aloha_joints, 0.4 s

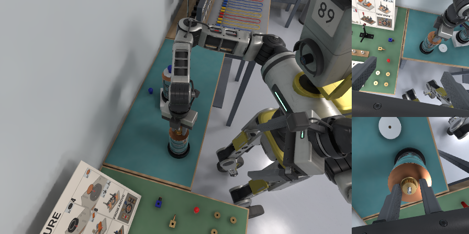R joints 98 26 -91 101 -82 91 -157, 418 -60 169, 0 0 -100, -79 61 0, 31. L joints 147 65 -85 127 -56 88 -139, 291 170 426, 50 -32 -80, -54 -84 0, 110. Torso joints 439. Base. Camera 511 325 867, -11 -53 -84, -98 21 -1
[2.573, 1.130, -1.476, 2.224, -0.977, 1.536, -2.434, 1.00, 1.713, 0.447, -1.596, 1.757, -1.439, 1.582, -2.746, 0.28, 0.439, 0.000, 0.000, 0.000]

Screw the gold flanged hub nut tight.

[2.573, 1.129, -1.476, 2.224, -0.977, 1.536, -2.434, 1.00, 1.708, 0.448, -1.591, 1.757, -1.443, 1.586, -2.845, 0.00, 0.439, 0.000, 0.000, 0.000]
